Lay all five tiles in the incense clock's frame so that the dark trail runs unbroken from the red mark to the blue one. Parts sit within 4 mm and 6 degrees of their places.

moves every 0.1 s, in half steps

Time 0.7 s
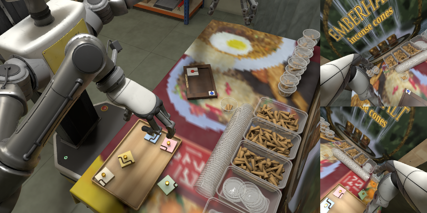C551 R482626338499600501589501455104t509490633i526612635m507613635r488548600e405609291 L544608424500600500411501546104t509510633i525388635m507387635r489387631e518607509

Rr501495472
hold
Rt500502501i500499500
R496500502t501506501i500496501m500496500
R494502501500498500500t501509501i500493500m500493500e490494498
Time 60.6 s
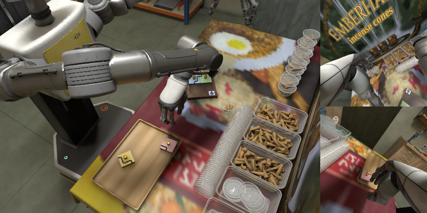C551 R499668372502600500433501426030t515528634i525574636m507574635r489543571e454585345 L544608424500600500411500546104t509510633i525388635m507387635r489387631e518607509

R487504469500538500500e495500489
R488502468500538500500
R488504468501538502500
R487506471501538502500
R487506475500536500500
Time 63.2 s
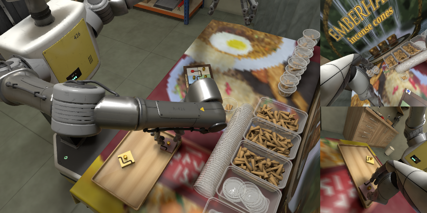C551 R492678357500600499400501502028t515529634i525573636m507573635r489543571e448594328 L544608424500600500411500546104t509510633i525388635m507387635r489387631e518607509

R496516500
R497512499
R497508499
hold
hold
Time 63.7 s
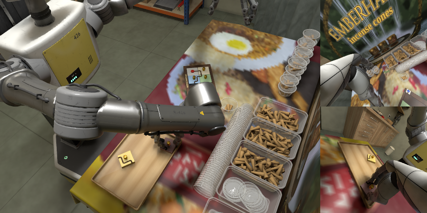C551 R492681357501600499400501502028t515529634i525572636m507573635r489543571e449596328 L544608424500600500411501546104t509510633i525388635m507387635r489387631e518607509

Rt500501500i500498500m500499500
Ri500499500m499500500
Rt500506499i500497499m500498500r500500499
Rt500501500i500499500r500500501
Rt500502500i500498500m500499500r499500500
Rt500499500i500500501r500500501
Rt500503500i500497500m500496500
Ri500495500
Ri500494500
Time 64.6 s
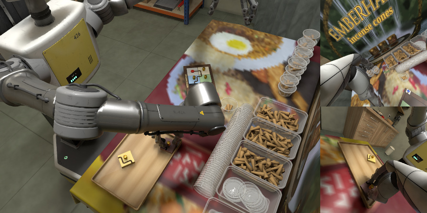C551 R492681357501600499400501502018t516534634i525567636m507568635r489543571e449596328 L544608424500600500411501546104t509510633i525388635m507387635r489387631e518607509

Rt500503501i500494500m500496501
Rt500503501i500494500m500496501
Rt501504500i500494499m500495500
Rt501506500i500494500m500494500
Rt501504500i500499500m500494500
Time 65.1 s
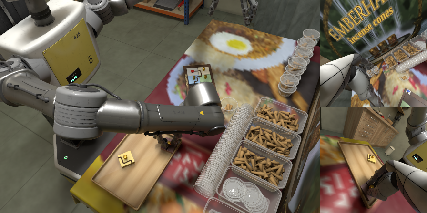C551 R492681357501600499400501502008t516537635i526560636m507562636r489543572e449596328 L544608424500600500411501546104t509510633i525388635m507387635r489387631e518607509

Rt500501500m500494500
Rt501504499i499496499m500499499
Rt501508497i499493498m500498498r500500499
Rt501512497i499492498m499498498r500500497
Rt501511497
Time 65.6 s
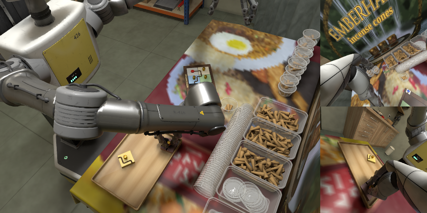C551 R492681357501600499400501502004t517539635i526559636m507558635r489543570e449596328 L544608424500600500411501546104t509510633i525388635m507387635r489387631e518607509

Rt501510497r500500497
Rt501510497m500498499r500500497
Rt501510497i498492497r500500497
hold
Rt501510497i497492497r500501497
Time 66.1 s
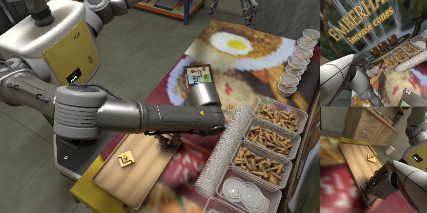C551 R492681357501600499400501502002t517540635i527559636m506557634r489544566e449596328 L544608424500600500411501546104t509510633i525388635m507387635r489387631e518607509

Rt501510497
Rt501511497i497492497r500501497
R498496501t501511497r500501497
Rt501511497i498491497
R497492499t500511496r500501498
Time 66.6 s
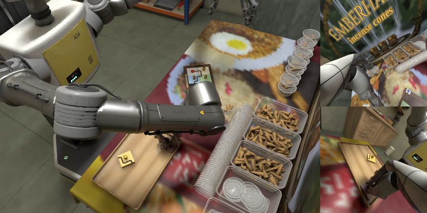C551 R492681357501600499400501502002t517540635i527559636m506557634r489545561e449596328 L544608424500600500411500546104t509510633i525388635m507387635r489387631e518607509

R497490499t500511496r500501499
R497490499t500511496i497490496
R497490499t500511496
R498488501t500511496
R496486502t500512496
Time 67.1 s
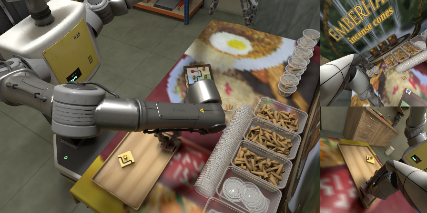C551 R492678357501600500400501502002t517540634i526559636m506557634r489546560e448594328 L544608424500600500411500546104t509510633i525388635m507387635r489387631e518607509

R496486502t500512496
R497484499t500512496
R498482501500498500500t500512496i497490496
R499480503500494500500t500512496
R500482504500490500500t500512496m500499500
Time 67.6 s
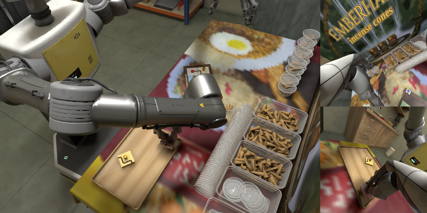C551 R492674357501600500400501498002t517540634i526559636m506557634r489546560e448592328 L544608424500600500411500546104t509510633i525388635m507387635r489387631e518607509

R501482506500488500500t500512496
R503484507500486500500t500512496
R505484511500484500500t500512496
R504484514500480500500t500512496
R504484515500478500500t499512496i497489496
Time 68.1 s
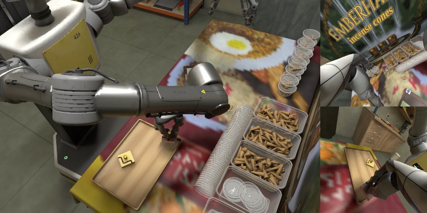C551 R494670360500600500401500485002t517540634i526559636m506557635r489546560e449590332 L544608424500600500411500546104t509510633i525388635m507387635r489387631e518607509

R505488517500474500500t499512496
R506490519500470500500t499512496
R507492521500468500500t499512497e511488530
R507492521499466498500t499512497
R507494521499464498500t499512496
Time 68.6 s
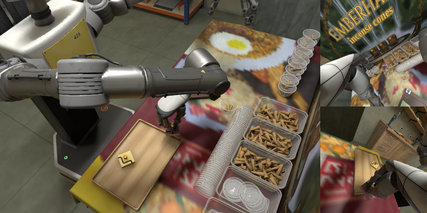C551 R496668365501600500409501458002t517540635i526559636m506557635r489546560e452586339 L544608424500600500411500546104t509510633i525388635m507387635r489387631e518607509

R508496523500464500500t499512496
R508496523500462500500t499512496
R508496523500462500500t499511496
R508498525499464498500t499511496
R507500525499464498500t499511496
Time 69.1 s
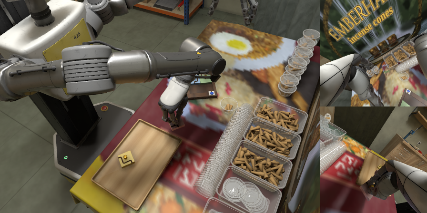C551 R499668371500600500430501429002t517540634i526559636m506557635r489546560e454584346 L544608424500600500411500546104t509510633i525388635m507387635r489387631e518607509

R507498525500462500500t499512496
R508496525500462500500t498512497
R508498525500462500500t498512496
R508498525499464498500t498512496
R509496527499464498500t498512496e501488523
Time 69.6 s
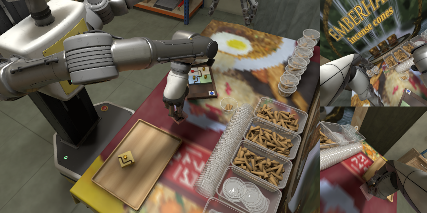C551 R502668379500600500462500408002t517540635i526559636m506557635r489546560e455581351 L544608424500600500411500546104t509510633i525388635m507387635r489387631e518607509

R509496527500462500500t498511496e500488522
R511496526500462500500t498511496e501492517
R508498525502464499500t498512496e501494513
R508498525502464499500t498512496
R508498525499462498500t498512496
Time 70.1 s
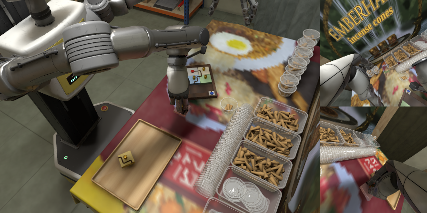C551 R505668385500600501493501400002t517540634i526559636m506557635r489546560e455578356 L544608424500600500411500546104t509510633i525388635m507387635r489387631e518607509

R507498527499462498500t498512496i497488495
R507498527500462500500t498512496
R510496524502462499500t498512496
R511498526502464499500t497512496i497489496
R511498526500464500500t497512496
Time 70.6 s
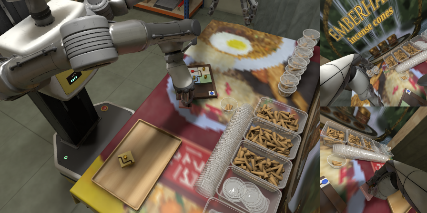C551 R509668393499600500532501405002t517540634i526559636m506557635r489546560e454576358 L544608424500600500411500546104t509510633i525388635m507387635r489387631e518607509

R511498526500462500500t497512496
R508498525501462497500t497512496
R508498525501464497500t497512496
R510498524502464499500t497512496
R510498524502462499500t497512496
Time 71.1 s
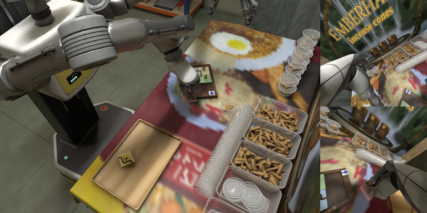C551 R513668400499600501563501422002t517540634i526559636m506557635r489546560e454576357 L544608424500600500411501546104t509510633i525388635m507387635r489387631e518607509

R509498522502462499500t497512496
R508496523500462500500t497512496
R508496523500464500500t497512496
R508496523502464499500t497512496e498502490
R508498523501462497500t497512496
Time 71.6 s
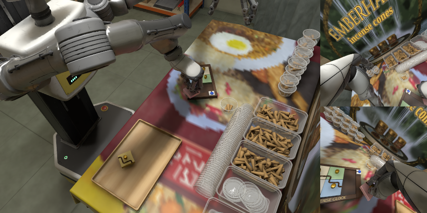C551 R516668405499600500584501446002t517540634i526559636m506557635r489546560e453576355 L544608424500600500411501546104t509510633i525388635m507387635r489387631e518607509

R505498522501462497500t496511496
R504500520502462499500t496511496
R506500519502464499500t496512496
R508500518502464499500t496512496
R505500517502462499500t496512496
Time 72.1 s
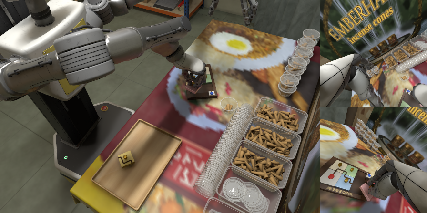C551 R518668411499600500598501479002t517540634i526559636m506557635r489546560e453578350 L544608424500600500411501546104t509510633i525388635m507387635r489387631e518608509

R505500517502462499500t496512496
R504502515500464500500t496512496
R506502515500464500500t496512496
R504504515502464499500t496512496
R504506514502468499500t496512496
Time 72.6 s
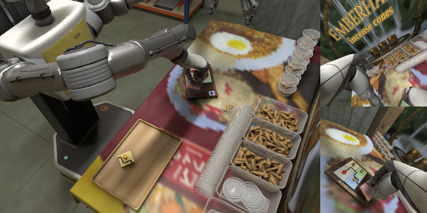C551 R521669417499600499599501517002t517540634i526559636m506557635r489546560e453584344 L544608424500600500411501546104t509510633i525388635m507387635r489387631e518608509

R504508509502472499500t496512496
R504508509502474499500t496512496
R501508508502476499500t496512496
R500508504502480499500t496512496
R498508501500482500500t496512496
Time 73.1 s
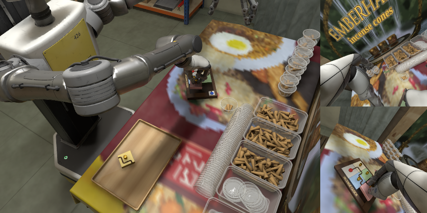C551 R522672419500600500592500538002t517540634i526559636m506557635r489546560e454591340 L544608424500600500411501546104t509510633i525388635m507387635r489387631e518607509

R498508501500486500500t496512496
R498508501502488499500t496512496
R498506501503490501500t496512496
R497504499501494502500t496512496
R497504499t496512496
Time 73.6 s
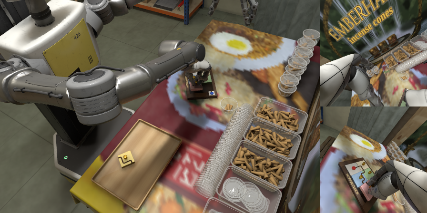C551 R522674419499600500588501547002t517540634i526559636m506557635r489546560e455596338 L544608424500600500411501546104t509510633i525388635m507387635r489387631e518607509

R497504499t496512496
Rt496512496
Rt496512496
Rt496512496
Rt496512496
Rt496512496
Rt496512496
Rt496512496
R496500500501500497500t496512496
R495502498502500495500t496512496e497494497
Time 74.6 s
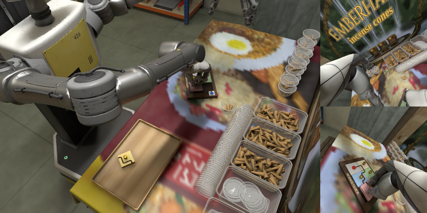C551 R522675419499600500589501546002t517540634i526559636m506557635r489546560e455596338 L544608424500600500411500546104t509510633i525388635m507387635r489387631e518607509

R495502498501502493500t496512496e498494501
R494502501502502495500t496512496
R496504500t496512496
R497504499t496512496
R497504499t496512496
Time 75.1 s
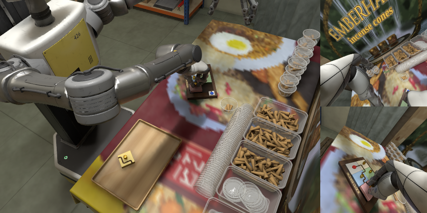C551 R522677419503600502589497546002t517540634i526559636m506557635r489546560e455595337 L544608424500600500411500546104t509510633i525388635m507387635r489387631e518608509

R497504499t496512496
R497504499t496512496
R496504500t496512496
R496502500t496512496
R497502499t496512496
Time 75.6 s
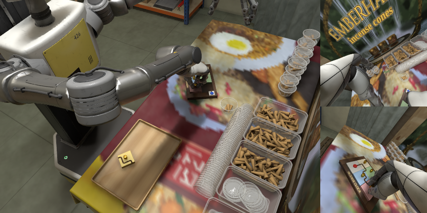C551 R522678419503600502589497546002t517540634i526559636m506557635r489546560e455596337 L544608424500600500411501546104t509510633i525388635m507387635r489387631e518608509

Rt496512496
Rt496512496
Rt496512496
Rt496512496
Rt496512496
Rt496512496
R496496502t496512496
R496498502t496512496
Rt496512496
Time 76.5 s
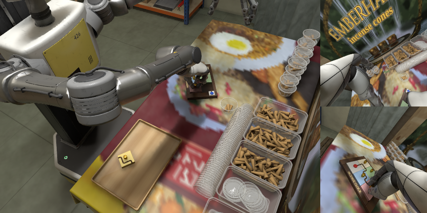C551 R522679419503600502589497546002t517540634i526559636m506557635r489546560e455596338 L544608424500600500411501546104t509510633i525388635m507387635r489387631e518608509

R498500501t496512496
Rt496512496
R497498499t496512496
Rt496512496
Rt496512496
Rt496512496
R497498499t496512496
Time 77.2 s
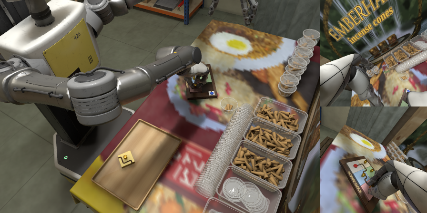C551 R522679419503600502589497546002t517540634i526559636m506557635r489546560e455596338 L544608424500600500411501546104t509510633i525388635m507387635r489387631e518608509

Rt496512496
Rt497509497i498492497
Rt499503499i499497499
Rt500499500i500501500m500501500
hold
Rt500499500i500501500m500502500
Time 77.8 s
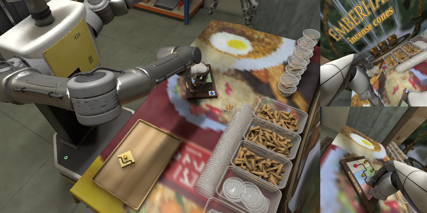C551 R522679419503600502589497546005t516538635i526561637m506558635r489546560e455596338 L544608424500600500411501546104t509510633i525388635m507387635r489387631e518608509

hold
Rt500497500i499503500m500504500
Rt499494500i500508499m500509501r500499503
Ri500509498m500509500r500498506
Rt500498500i500505499m500505501r500497507
Ri499501500r500498507
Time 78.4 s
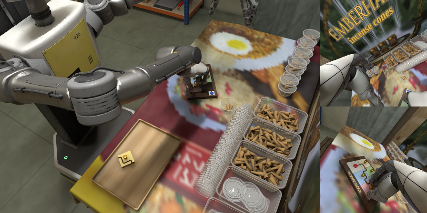C551 R522679419503600502589497546020t516533635i526569635m506568635r489544566e455596338 L544608424500600500411501546104t509510633i525388635m507387635r489387631e518608509

hold
Ri500498500r500500503
R497494499
R496488500
R498482501
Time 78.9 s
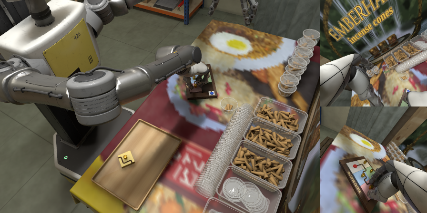C551 R522678419503600502589497546018t516533635i526567635m506567636r489543571e455596338 L544608424500600500411500546104t509510633i525388635m507387635r489387631e518608509

R498478501r500500501
R497476499
R497476499
R498480501
R498484501
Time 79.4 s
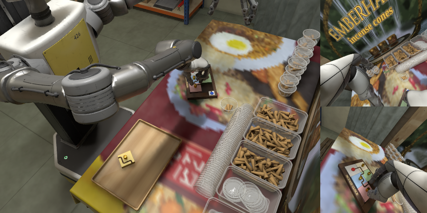C551 R522672419503600502589497546018t516533635i526567635m506567636r489543572e454593337 L544608424500600500411501546104t509510633i525388635m507387635r489387631e518608509

hold
hold
hold
R496496495t500497500i500503500m500503500
R491492489t499494500i500507500m500507500
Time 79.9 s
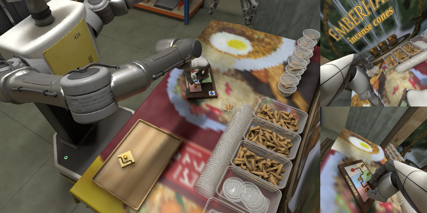C551 R521671419503600502589497546021t515532635i526569635m506569636r489543572e453593337 L544608424500600500411500546104t509510633i525388635m507387635r489387631e518608509

R483488481
R477484473500502500500
R471484462i500501500e474482470
R464488457500504500500e470480465
R457490451498506501500
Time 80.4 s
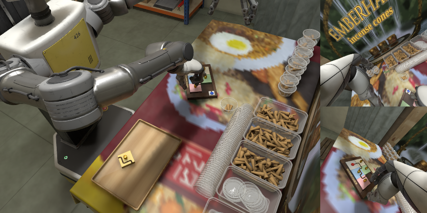C551 R514668410503600502590496543030t515528635i526574635m506574636r489543572e447588330 L544608424500600499411501546104t509510633i525388635m507387635r489387631e518607509

R451490447499508503500
R446490440499508503500
R442492436501508502500
R439494433501510502500
R435496430499510503500e435488449
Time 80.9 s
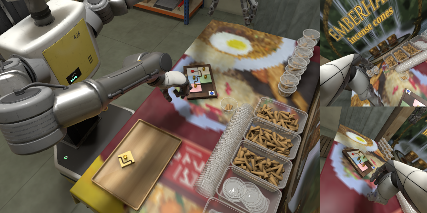C551 R499666393503600502593497536031t515527635i526574635m506574636r489543572e432584316 L544608424500600499411501546104t509510633i525388635m507387635r489387631e518607509

R432498427499510503500e429490450
R429500426499510503500e421496447
R430502423499510503500e417502448
R431504425500510504500e414504452
R433504429500510504500
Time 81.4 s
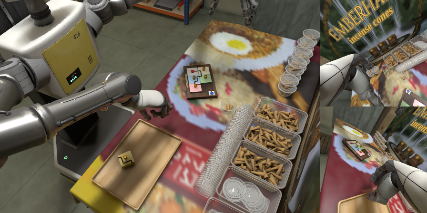C551 R481667373502600502596498527031t515527635i526574635m506574636r489543572e410583302 L544608424500600499411501546104t509510633i525388635m507387635r489387631e518607509

R434504432497510503500
R437506433497510503500
R439506435499508503500
R445508437499508503500
R451510441499510503500e419512484
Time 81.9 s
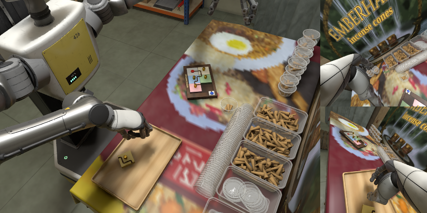C551 R465669355501600501598499518031t515527635i526574635m506574636r489543572e384586293 L544608424500600500411501546104t509510633i525388635m507387635r489387631e518607509

R458512448499510503500e431510490
R466512456499510503500e445512493
R472512464499508503500
R477512473500506500500
R484512483500504500500
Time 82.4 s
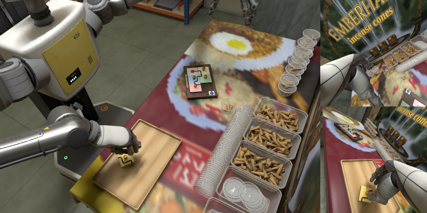C551 R457672345500600501599500511031t515527635i526574635m506574636r489543572e368590292 L544608424500600500411500546104t509510633i525388635m507387635r489387631e518608509

R491508489
hold
hold
hold
hold
R498502501t500501500i500499500m500498500
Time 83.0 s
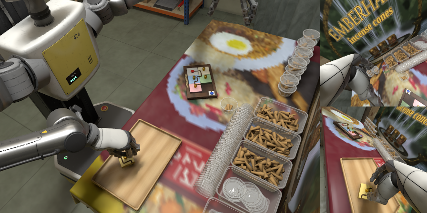C551 R456673344499600501599500511031t515528635i526574635m506574636r489543572e366590291 L544608424500600500411501546104t509510633i525388635m507387635r489387631e518608509

R498506501
R498510501
R500514500
R500516500
R498518501
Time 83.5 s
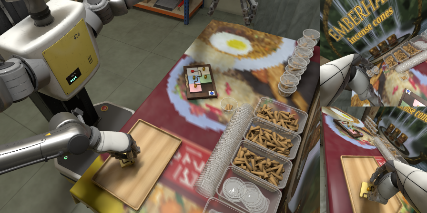C551 R456677343499600501599501511028t515528635i526573635m506572636r489543572e368592291 L544608424500600500411501546104t509510633i525388635m507387635r489387631e518608509

R498518501
R499516503
R500512500
R500508500
hold
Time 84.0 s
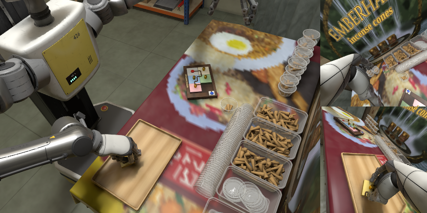C551 R456681343499600501599501511028t515528635i526573635m506572636r489543572e370593290 L544608424500600500411501546104t509510633i525388635m507387635r489387631e518608509

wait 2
Rt500501499m500499499
Rt501506499i500498500m500497499r500500499
Rt500502500i500499500m500498500r500501500
Rt501503500i500496500m500496500
Rt500503500i500495500m500496500
Rm500495500
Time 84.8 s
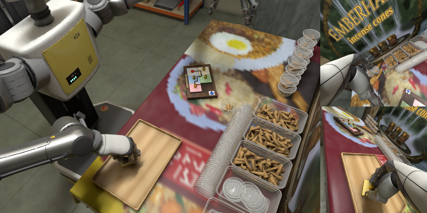C551 R456681343499600501599501511020t516533634i526569635m506568635r489544572e370593290 L544608424500600500411501546104t509510633i525388635m507387635r489387631e518608509

Rt500503500i500495500m501496500r500499500
Rt500503500i500495500m501496500
Rt500503500i500495500m500495500
Rt500503500i500495500m500495500
Rt500503500i500495500m500495500
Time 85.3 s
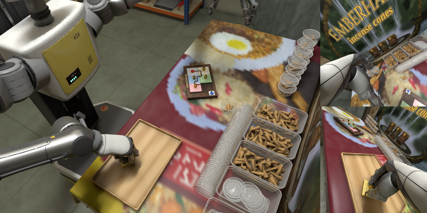C551 R456681343499600501599501511008t516537634i526562635m507561635r489543572e370593290 L544608424500600500411501546104t509510633i525388635m507387635r489387631e518608509

Rt501504500i500495500m500495500
Rt500501500i499499500m500499500
Rt500505499i499497499m500499499r500501499
Rt501509497i498496498m499497498r500500497
Rt501511496i499494497m499496497
Rt501510497r500500497
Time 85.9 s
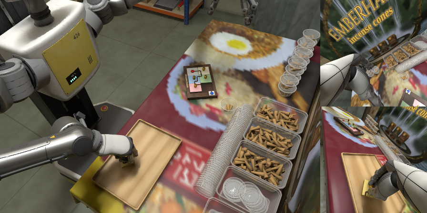C551 R456681343499600501599501511004t517539634i526560636m507557635r489543570e370593290 L544608424500600500411501546104t509510633i525388635m507387635r489387631e518608509

Rt501511497i499492498m500496499r500500497
Rt500510497i498491498m500497500r500500497
Rt500510497i498491497m500498500r500500497
Rt500510497r500501497
R498496501t500510497r500501497
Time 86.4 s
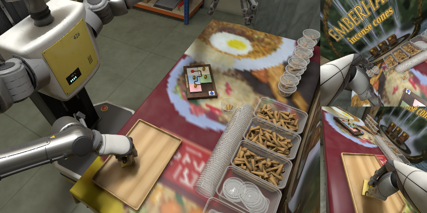C551 R456681343499600501599500511001t517540634i527560636m506555634r489544565e370593290 L544608424500600500411501546104t509510633i525388635m507387635r489387631e518608509

R496492502t500510497r500501497
R497484503t500510497m500499500
R499476503t500510497r500501498
R502468504t500510497
R508460508500502500500t500510496r500502499
